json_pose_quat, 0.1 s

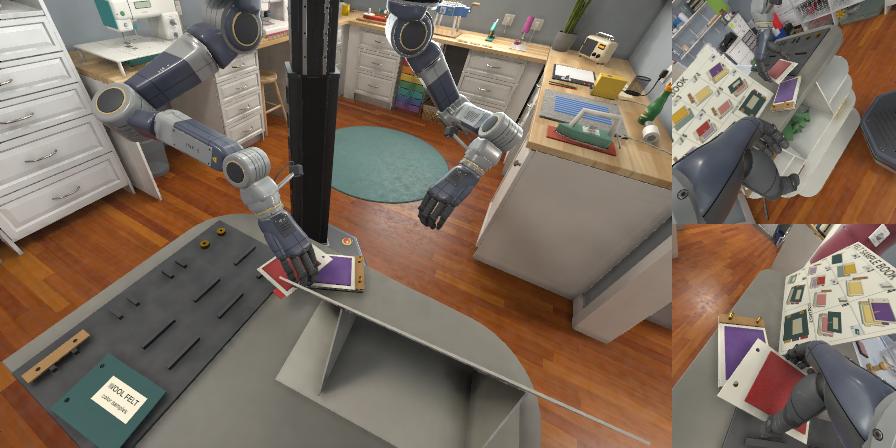R 470 -126 60, 0 0 -100, 81 58 0, 96, tips 15 -11 123, 21 100 125, 4 100 126, -13 100 122, -27 92 108. L 404 230 104, 0 0 -100, -37 93 0, 41, tips 15 -19 124, 21 -75 125, 4 -74 125, -12 -75 121, -28 -76 109. Base. Camera 901 -167 597, -70 20 -69, 21 97 7
{"right": {"position": [0.470, -0.126, 0.060], "rotation": [0.002, -0.458, -0.889, 0.000], "gripper": 0.096, "thumb": [0.015, -0.011, 0.123], "index": [0.021, 0.100, 0.125], "middle": [0.004, 0.100, 0.126], "ring": [-0.013, 0.100, 0.122], "little": [-0.027, 0.092, 0.108]}, "left": {"position": [0.404, 0.230, 0.104], "rotation": [0.002, -0.188, 0.982, -0.001], "gripper": 0.041, "thumb": [0.015, -0.019, 0.124], "index": [0.021, -0.075, 0.125], "middle": [0.004, -0.074, 0.125], "ring": [-0.012, -0.075, 0.121], "little": [-0.028, -0.076, 0.109]}, "base": [0.000, 0.000, 0.000]}

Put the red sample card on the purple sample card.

{"right": {"position": [0.470, -0.110, 0.060], "rotation": [-0.001, -0.526, -0.850, -0.001], "gripper": 0.081, "thumb": [0.015, 0.001, 0.126], "index": [0.021, 0.094, 0.126], "middle": [0.004, 0.098, 0.126], "ring": [-0.013, 0.098, 0.122], "little": [-0.028, 0.095, 0.107]}, "left": {"gripper": 0.040, "index": [0.021, -0.074, 0.125]}}
